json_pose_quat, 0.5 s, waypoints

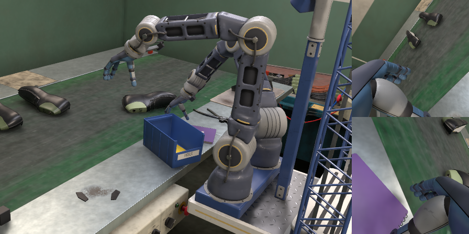R 697 -347 46, -16 -6 -98, 92 36 -17, 81, tips 13 -10 103, 18 89 104, 3 90 105, -11 90 102. L 603 208 390, 0 0 -100, -100 0 0, 81, tips 13 10 103, 18 -89 104, 3 -89 105, -11 -90 102. Camera -235 1283 854, 46 -80 -39, -84 -53 9
{"right": {"position": [0.697, -0.347, 0.046], "rotation": [0.050, -0.559, -0.824, 0.072], "gripper": 0.081, "thumb": [0.013, -0.010, 0.103], "index": [0.018, 0.089, 0.104], "middle": [0.003, 0.090, 0.105], "ring": [-0.011, 0.090, 0.102]}, "left": {"position": [0.603, 0.208, 0.390], "rotation": [0.001, 0.707, -0.707, -0.001], "gripper": 0.081, "thumb": [0.013, 0.010, 0.103], "index": [0.018, -0.089, 0.104], "middle": [0.003, -0.089, 0.105], "ring": [-0.011, -0.090, 0.102]}}

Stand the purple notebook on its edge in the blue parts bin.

{"right": {"position": [0.668, -0.296, 0.028], "rotation": [0.051, -0.559, -0.824, 0.072], "thumb": [0.013, -0.011, 0.103], "ring": [-0.010, 0.090, 0.102]}, "left": {"rotation": [0.000, 0.707, -0.707, -0.001]}}
